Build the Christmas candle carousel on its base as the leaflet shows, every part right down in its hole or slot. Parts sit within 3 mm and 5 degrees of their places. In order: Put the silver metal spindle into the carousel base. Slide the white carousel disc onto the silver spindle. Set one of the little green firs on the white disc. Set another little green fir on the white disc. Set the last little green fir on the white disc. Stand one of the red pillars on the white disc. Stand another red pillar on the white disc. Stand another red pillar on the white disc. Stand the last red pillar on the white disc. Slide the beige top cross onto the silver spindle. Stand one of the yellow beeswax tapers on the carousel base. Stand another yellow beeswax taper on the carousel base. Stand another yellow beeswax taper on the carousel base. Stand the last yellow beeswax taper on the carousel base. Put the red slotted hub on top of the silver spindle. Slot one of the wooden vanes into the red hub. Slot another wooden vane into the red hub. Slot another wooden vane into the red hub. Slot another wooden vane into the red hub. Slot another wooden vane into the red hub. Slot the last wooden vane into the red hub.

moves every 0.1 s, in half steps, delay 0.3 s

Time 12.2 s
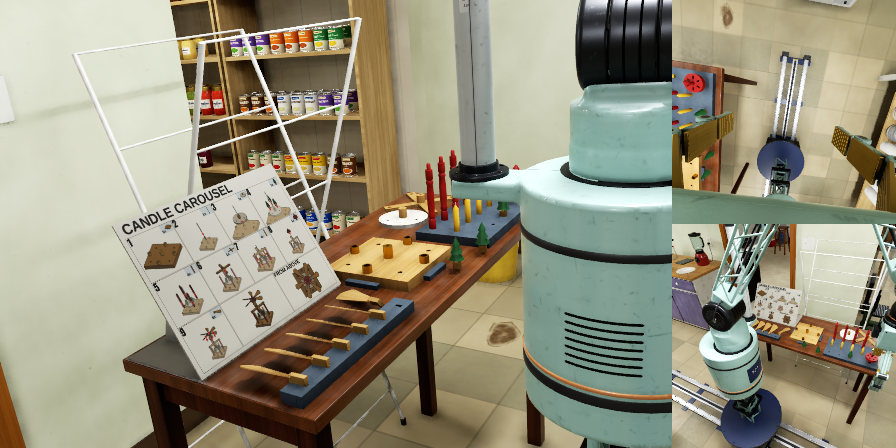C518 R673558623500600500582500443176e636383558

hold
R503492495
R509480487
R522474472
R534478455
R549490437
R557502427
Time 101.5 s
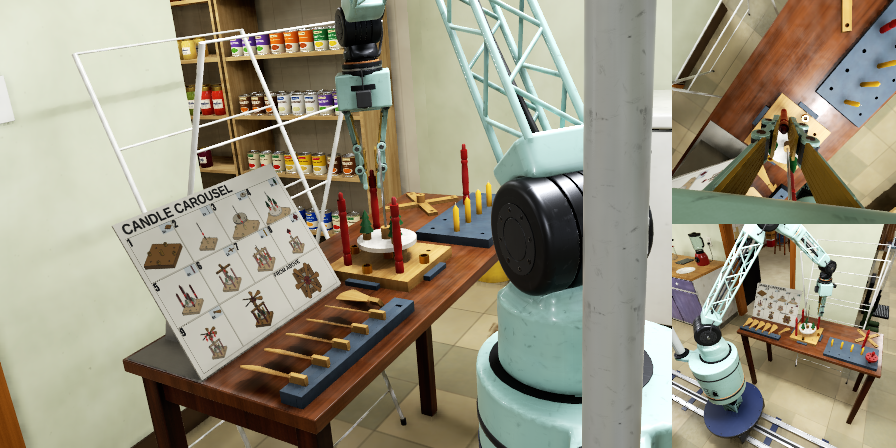C518 R508596629500600499600500492017e531440538

R500512500
R500508500
hold
hold
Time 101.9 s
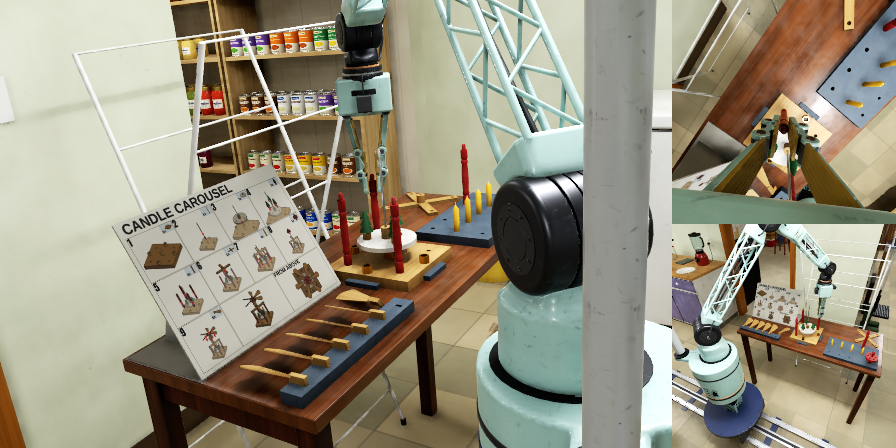C518 R508598629500600499600500492017e531441539

R502500500500500500517
hold
R500500500
hold
hold
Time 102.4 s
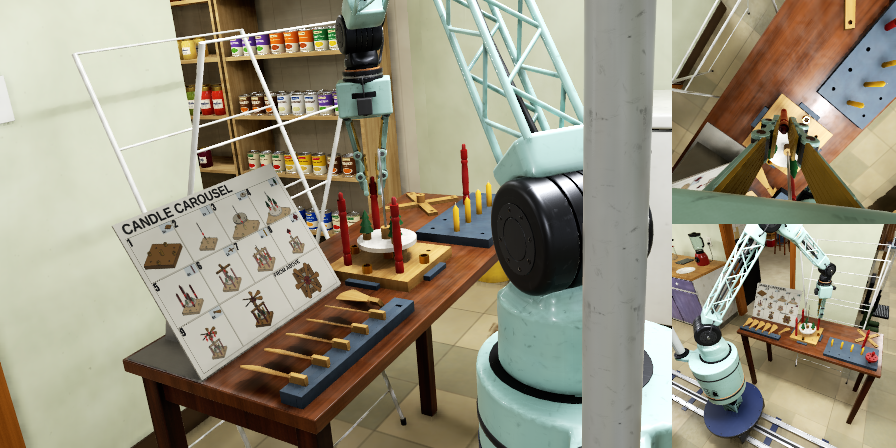C518 R508599629500600499600500492017e531441540

hold
R500484500
R500466502
R503442512
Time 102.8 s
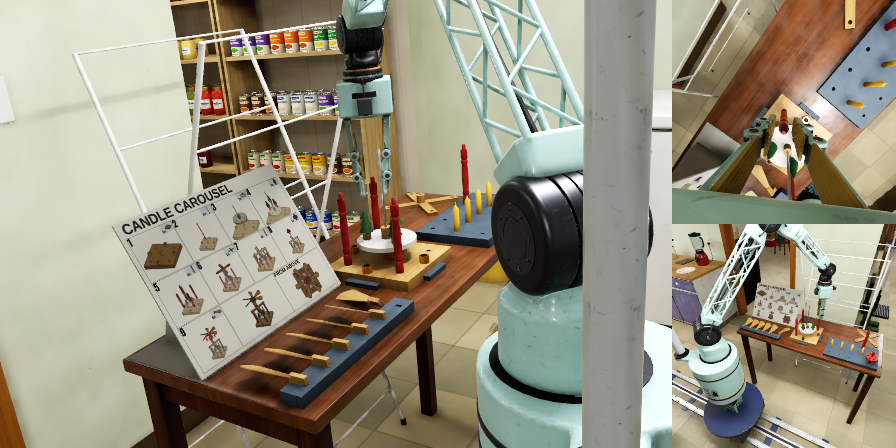C518 R508599629500600499600500492034e531441540

R508432527
R521428544
R534430556
R549440560
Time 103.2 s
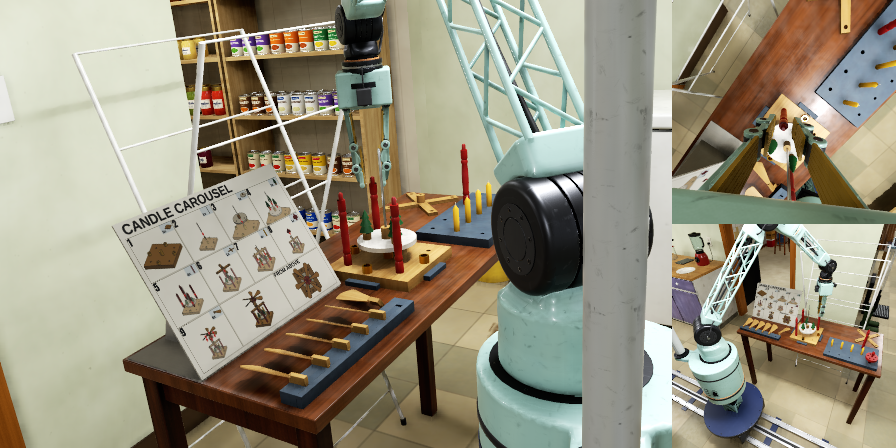C518 R508590630500600499600500492034e532439536

R564452561
R578468559
R587480555501502498500
R595488551
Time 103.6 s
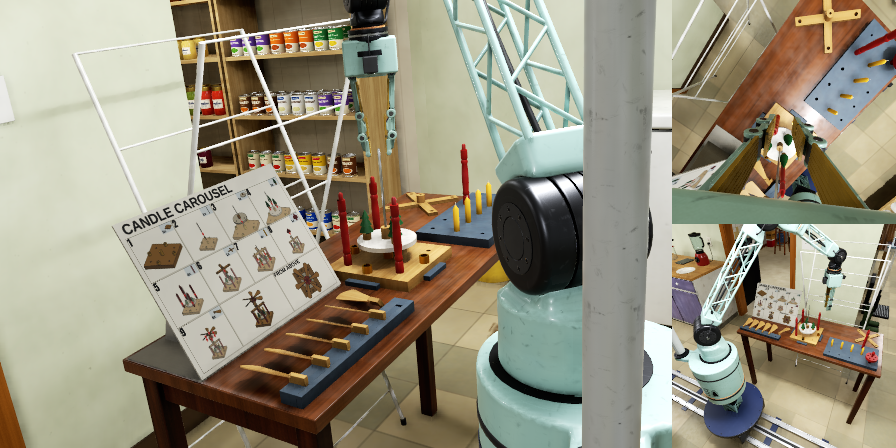C518 R517576642499600499600501492034e538440539

R594494549
R597502551
R595508551
R593514554
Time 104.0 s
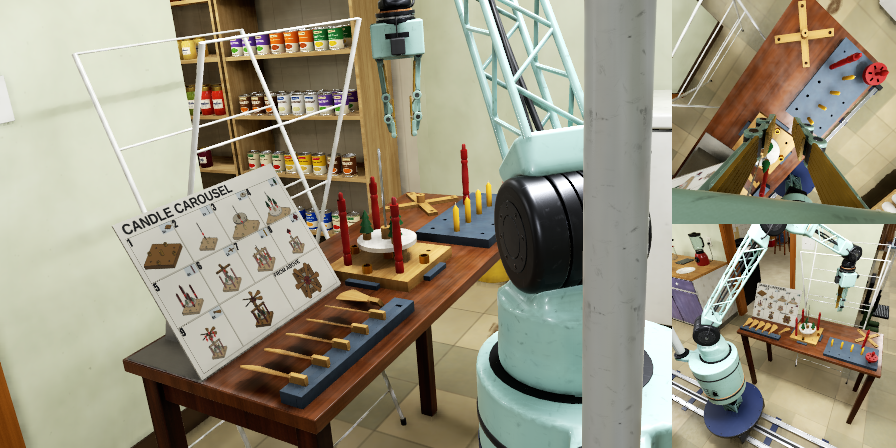C518 R533571652499600499600500491034e545443544

R590520557503502497500
R582526561
R576532568
R562544571
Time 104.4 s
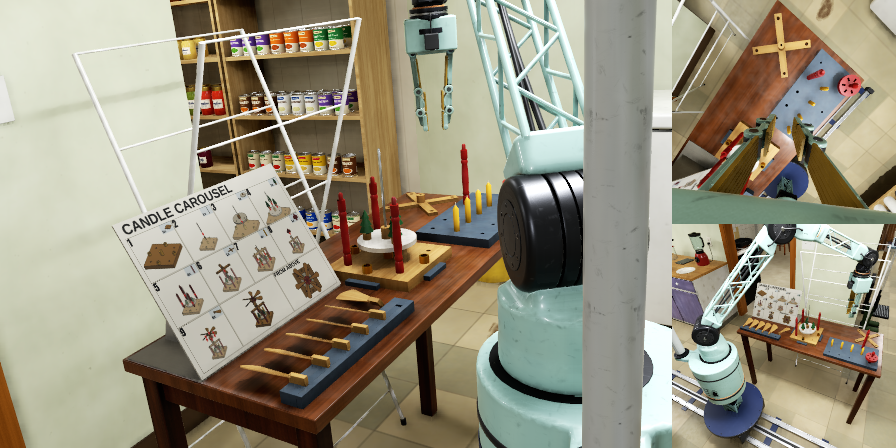C518 R553572663499600498600501491034e555450553

R548552571
R527560563
R513564553
R498564535
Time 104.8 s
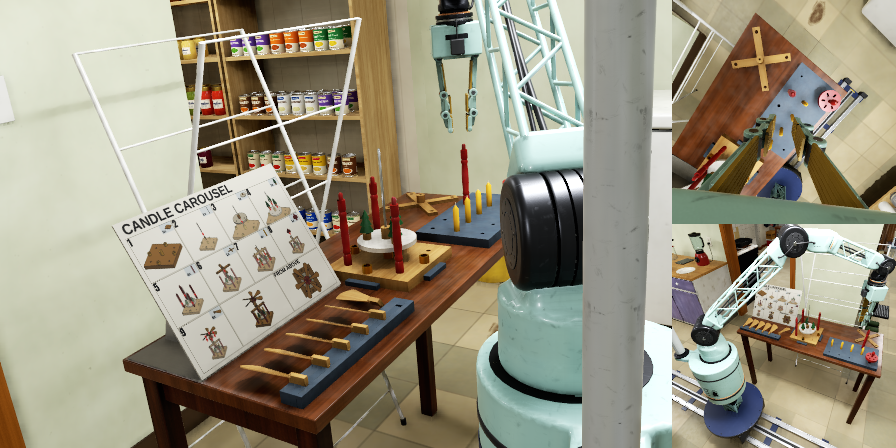C518 R571580679499600498600501491034e564467568

R494560518504500499500
R494550508
R497536503
R498518500
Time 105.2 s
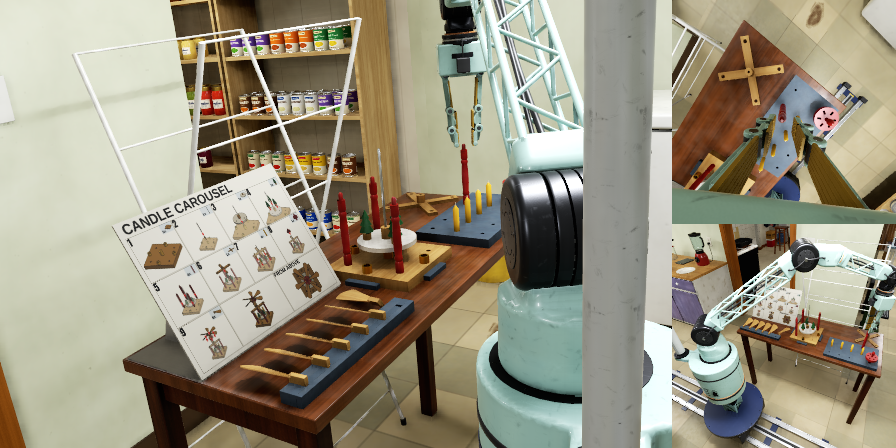C518 R573593688500600498600500491034e565478577

hold
R500500500
hold
hold
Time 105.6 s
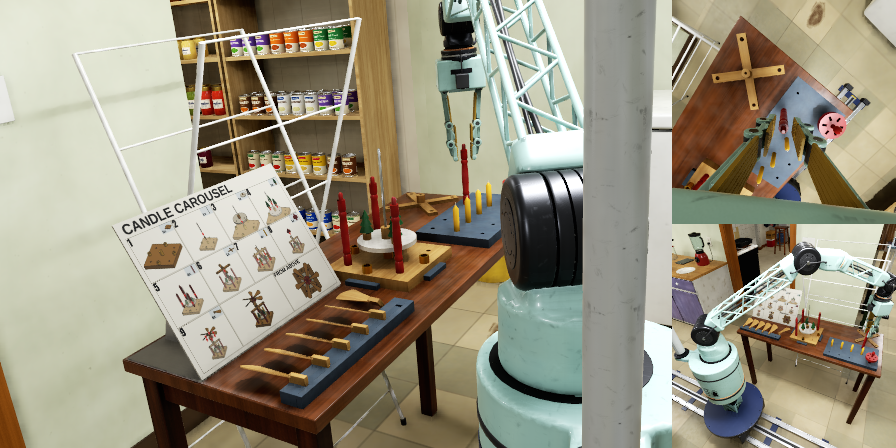C518 R573600689500600499600500491034e565480577

hold
hold
R498500500500500500466
hold
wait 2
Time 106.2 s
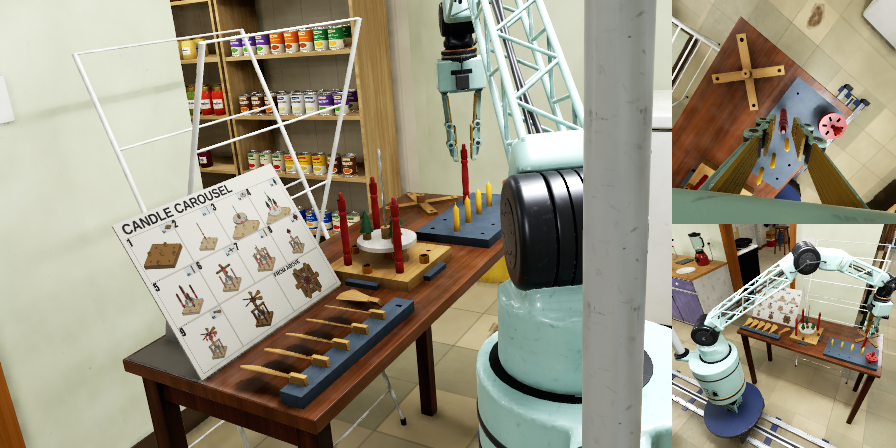C518 R573600689500600500600500491034e565479577

hold
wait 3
R500482500
R500464498
R498450492
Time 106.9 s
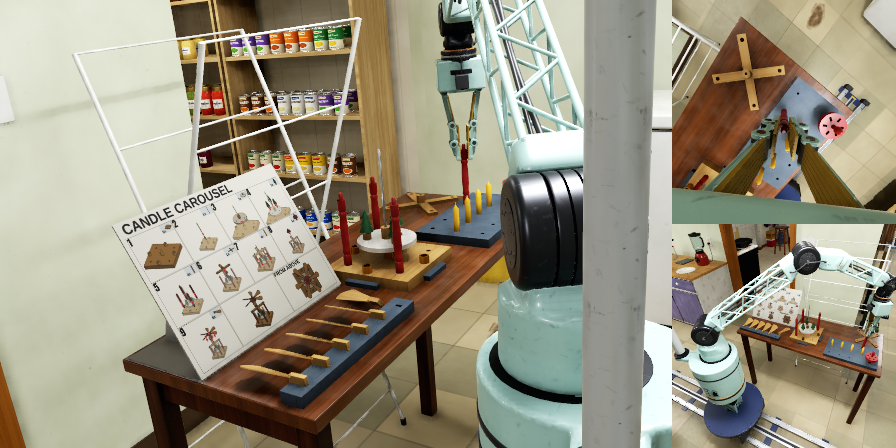C518 R572600689500600500600500491017e565479577

R492450485
R483450463
R471452441
R462460421
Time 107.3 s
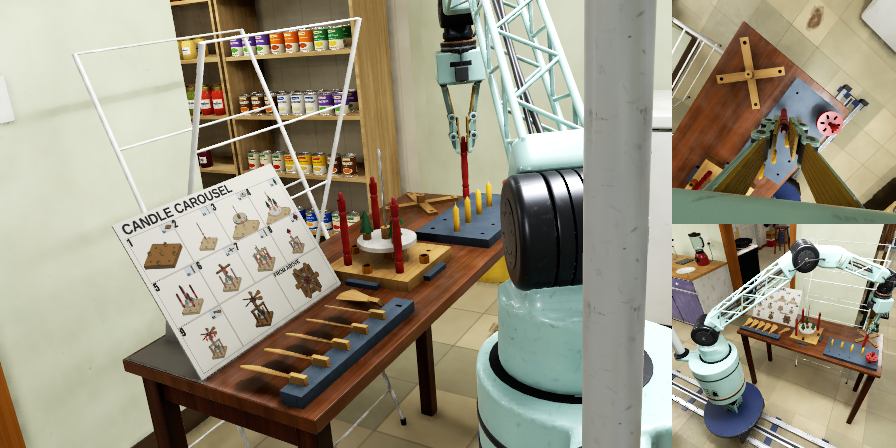C518 R572592688500600500600500491017e564474574

R454472410
R451482405
R448488403
R450494403494498501500
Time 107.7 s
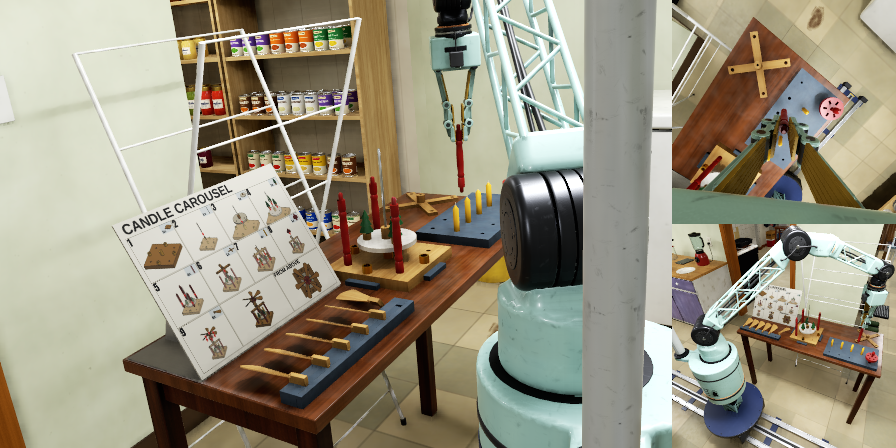C518 R566583674500600502600500491017e560457560

R450496401
R454498402
R454498402
R454502402
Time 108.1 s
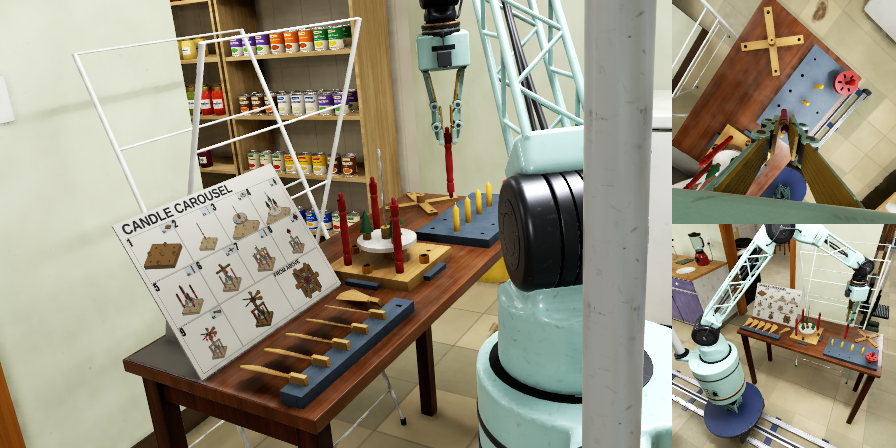C518 R556581656501600502600500491017e555446548

R455504400
R458514401
R459524405
R464536420494498501500
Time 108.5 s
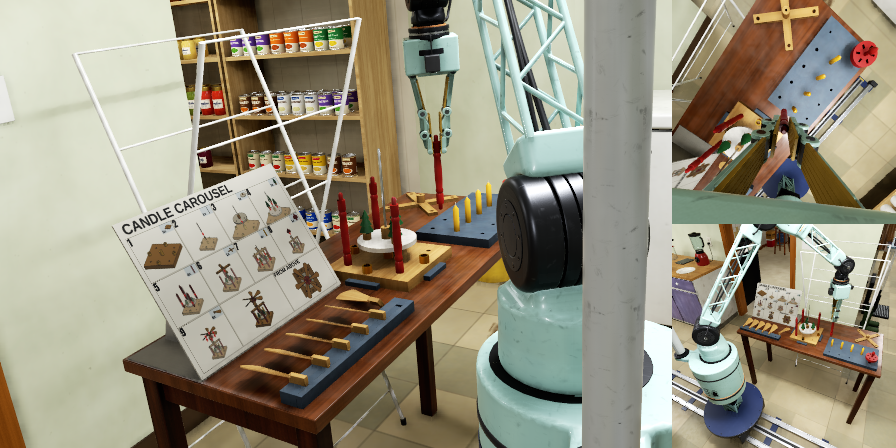C518 R546581634500600502600500491017e551434533

R473540439
R483542463
R492534483
R497520497
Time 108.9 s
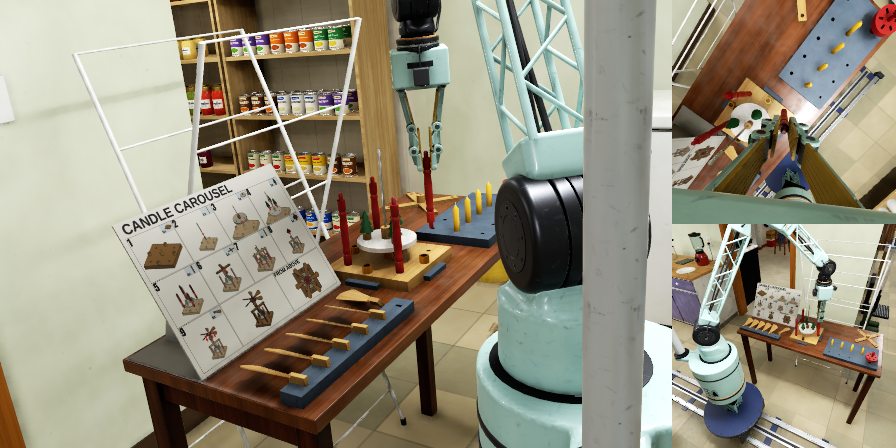C518 R536587613501600501600499492017e546428522

hold
hold
hold
hold
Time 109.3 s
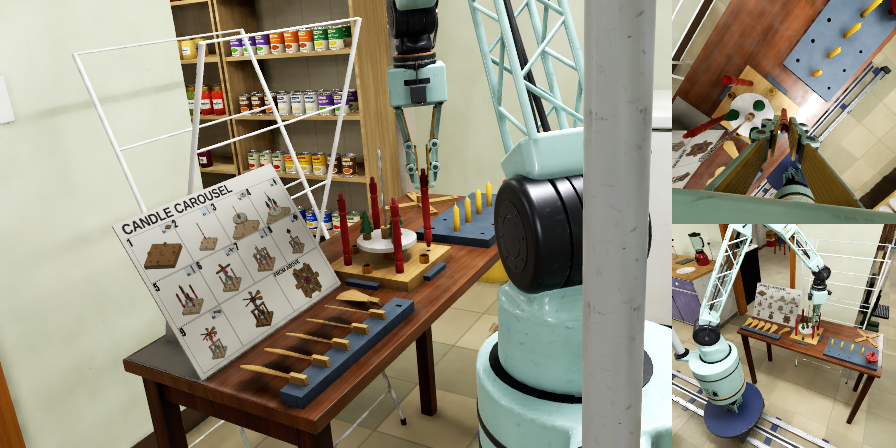C518 R535593609500600499600500492017e545429524

R500502500
R500504500
R499508502
R498510500
R500512500
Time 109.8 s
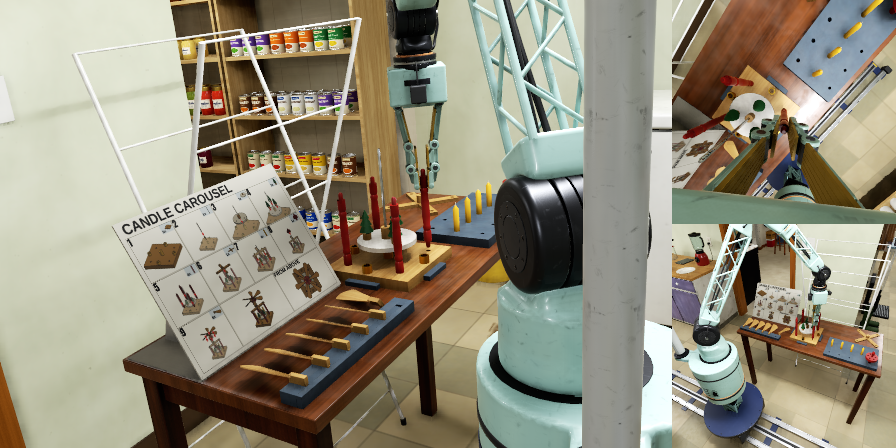C518 R535594609500600499600500492017e545429524

R502510500
R500510500
R500512500
R500512500
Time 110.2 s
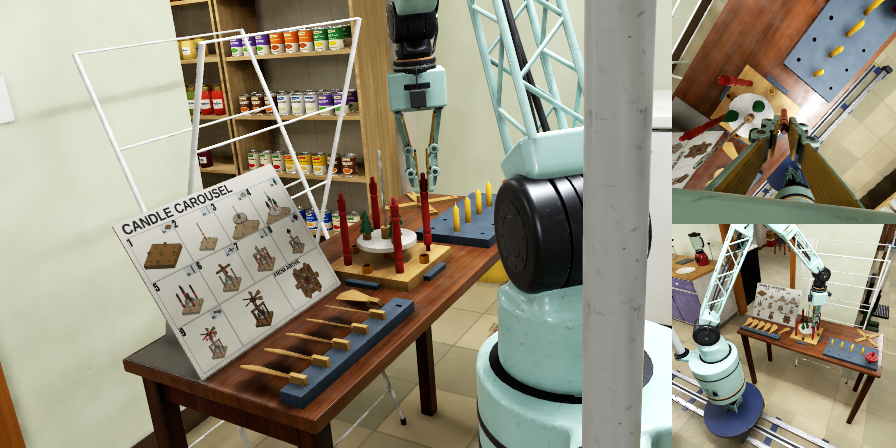C518 R534596609500600499600500492017e545430525

R500512500
R500510500
R500508500
hold
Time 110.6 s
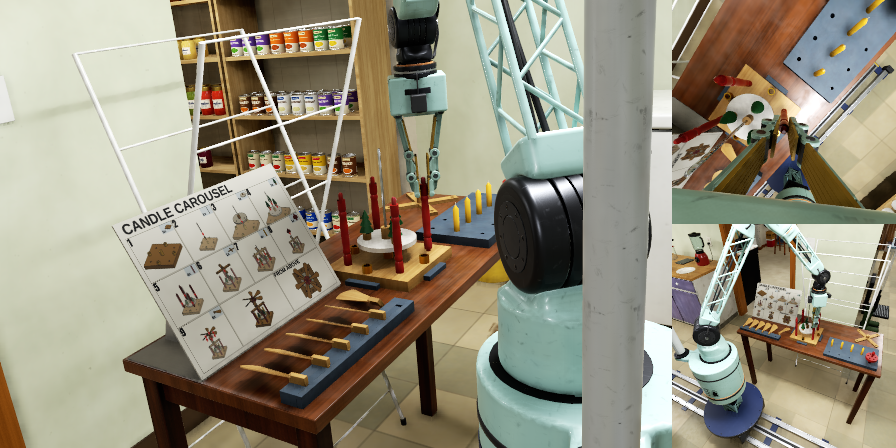C518 R534598609500600499600500492017e545431527

hold
R500502500500500500517
hold
hold
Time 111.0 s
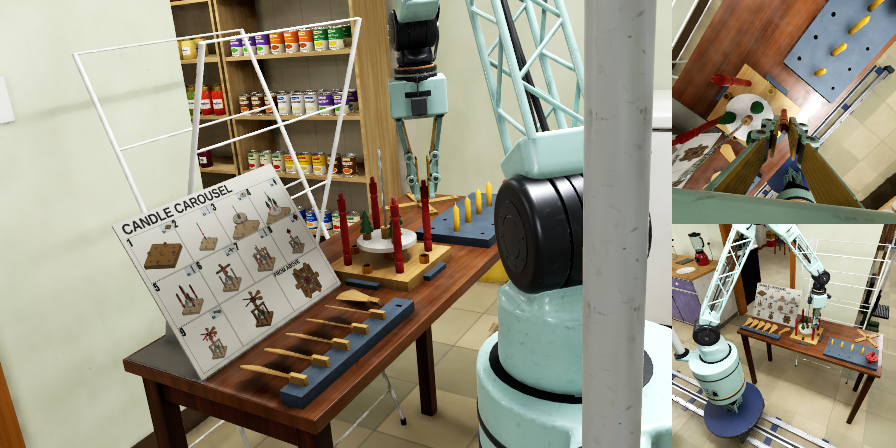C518 R534599609500600499600500492017e545431527

hold
hold
hold
hold
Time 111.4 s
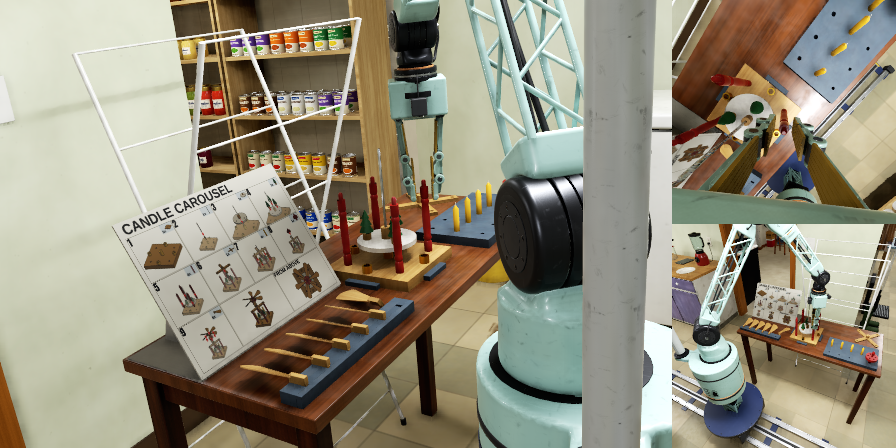C518 R534600609500600499600500492034e545431528

R500482502
R501466506
R503460522
R505466546
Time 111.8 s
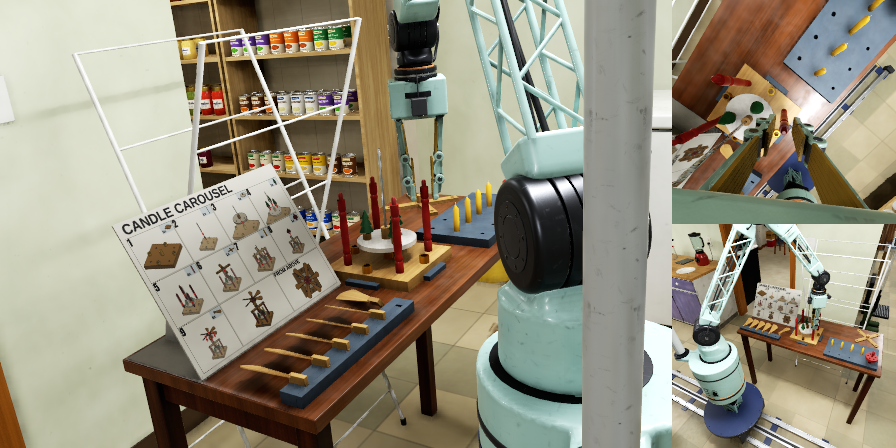C518 R534599609500600499600500492034e545431528

R509474574498502500500
R512484592500504500505
R511504604500504500500
R510516609502504500500
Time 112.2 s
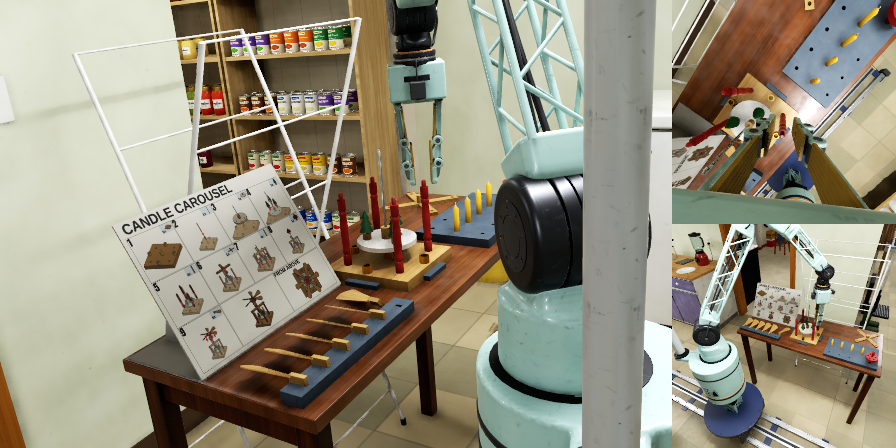C518 R536590619500600499600500492034e546432528

R510528611502504500500
R510532611504506499500
R510538609
R509538607506504501500
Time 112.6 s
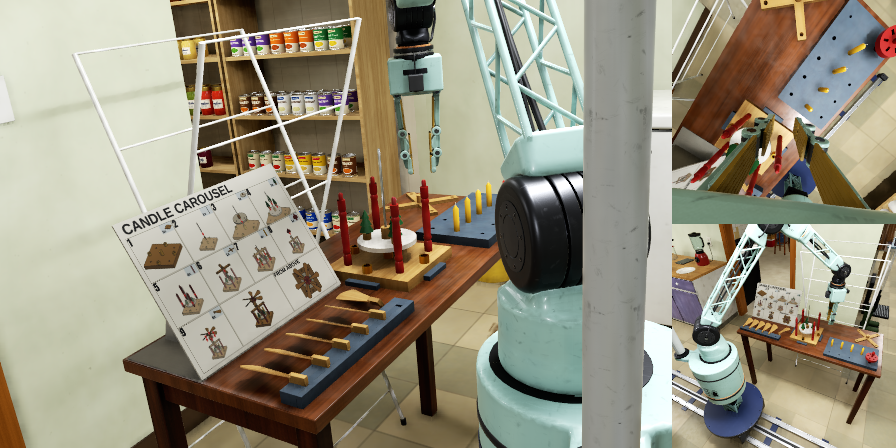C518 R538592641500600497599500488039e547444545

R509538607506506501505
R512536608506506499503
R512538610506504499500
R510536611506504501500
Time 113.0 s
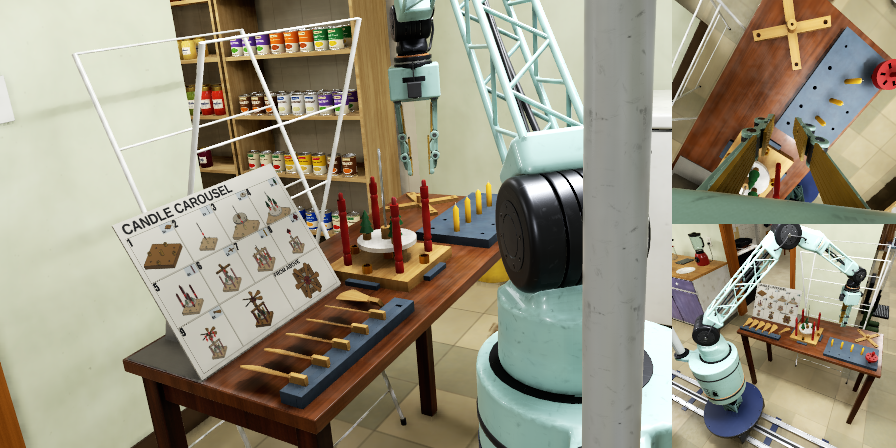C518 R540600664500600497599500485039e547460562

R510538609506506501500
R509540607
R509542599506504501500
R508544593506504501500
